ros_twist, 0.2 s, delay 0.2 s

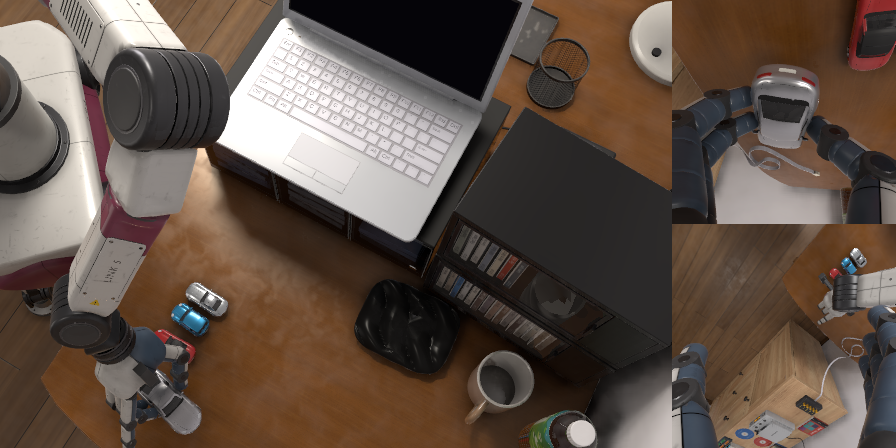R 491 35 523, 0 0 -100, 0 100 0, 126, tips 0 -75 145, 23 74 147, 0 74 147, -23 74 147. L 609 217 69, 39 17 -90, -53 85 -7, 38, tips 0 27 144, 23 -30 146, 0 -28 147, -23 -86 142. Camera 807 416 1210, -32 9 -94, 27 96 0

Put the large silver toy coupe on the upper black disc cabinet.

right_twist: {linear: {x: 0.000, y: 0.000, z: 0.000}, angular: {x: 0.00, y: 0.00, z: 0.00}}
right_gripper: {position: 0.126}
right_thumb: {thumb_x: 0.000, thumb_y: 0.000, thumb_z: 0.000}
right_index: {index_x: 0.000, index_y: 0.000, index_z: 0.000}
right_middle: {middle_x: 0.000, middle_y: 0.000, middle_z: 0.000}
right_ring: {ring_x: 0.000, ring_y: 0.000, ring_z: 0.000}
left_twist: {linear: {x: -0.002, y: 0.024, z: 0.098}, angular: {x: 0.00, y: 0.00, z: 0.00}}
left_gripper: {position: 0.023}
left_thumb: {thumb_x: 0.000, thumb_y: 0.000, thumb_z: 0.000}
left_index: {index_x: 0.000, index_y: 0.000, index_z: 0.000}
left_middle: {middle_x: 0.000, middle_y: 0.000, middle_z: 0.000}
left_ring: {ring_x: 0.000, ring_y: 0.000, ring_z: 0.000}
